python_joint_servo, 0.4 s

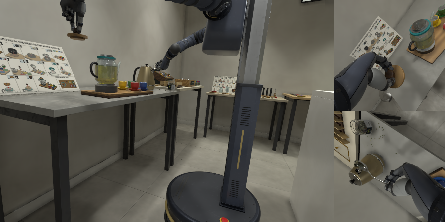R joints 91 55 -119 129 22 -90 -80, 519 -317 1010, 94 -34 -3, -12 -23 -97, 0, tips 14 42 124, 24 53 125, 6 54 125, -10 43 56, -22 42 51. L joints 56 68 -37 89 87 -74 -15, 567 412 1089, 0 -1 -100, -87 48 -1, 20, tips 14 -29 124, 23 -63 125, 6 -65 125, -10 -43 56, -22 -41 51. Torso joints 745. Base. Camera -29 1023 931, 31 -93 -19, -94 -33 7
right.servo_j([1.581, 0.968, -2.084, 2.250, 0.386, -1.567, -1.404])
right.gripper.move(0.000)
right.move_thumb(0.014, 0.042, 0.124)
right.move_index(0.024, 0.053, 0.125)
right.move_middle(0.006, 0.054, 0.125)
right.move_ring(-0.010, 0.043, 0.056)
right.move_little(-0.022, 0.042, 0.051)
left.servo_j([0.976, 1.180, -0.651, 1.555, 1.510, -1.292, -0.266])
left.gripper.move(0.020)
left.move_thumb(0.014, -0.029, 0.124)
left.move_index(0.023, -0.063, 0.125)
left.move_middle(0.006, -0.065, 0.125)
left.move_ring(-0.010, -0.043, 0.056)
left.move_little(-0.022, -0.041, 0.051)
torso.move(0.745)
base.move(0.000, 0.000, 0.000)

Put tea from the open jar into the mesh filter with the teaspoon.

right.servo_j([1.578, 0.808, -2.020, 2.290, 0.435, -1.642, -1.414])
right.move_thumb(0.016, 0.058, 0.118)
right.move_index(0.022, 0.046, 0.123)
right.move_middle(0.006, 0.046, 0.121)
right.move_little(-0.021, 0.042, 0.051)
left.servo_j([0.918, 1.272, -0.607, 1.464, 1.585, -1.271, -0.388])
left.gripper.move(0.005)
left.move_thumb(0.015, -0.048, 0.118)
left.move_index(0.023, -0.055, 0.123)
left.move_middle(0.006, -0.055, 0.121)
left.move_ring(-0.010, -0.043, 0.055)
left.move_little(-0.021, -0.041, 0.051)
